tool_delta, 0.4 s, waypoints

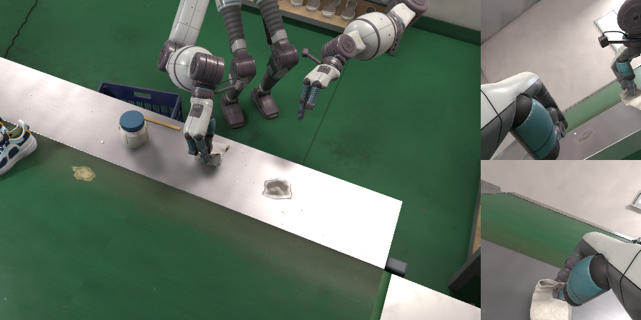R -60 1136 866, 13 95 -28, -43 -20 -88, 0, tips 21 46 154, 26 64 155, 9 56 79. L 226 1069 976, -30 69 -66, 29 72 63, 0, tips 30 -55 100, 26 -59 153, 8 -54 93. Camera 1997, 3 80 60, 100 -4 0

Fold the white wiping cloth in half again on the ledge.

R498504503502500504500t501516495i502484494m500500500 L505497504499504504500t500500501i500501500m501499500
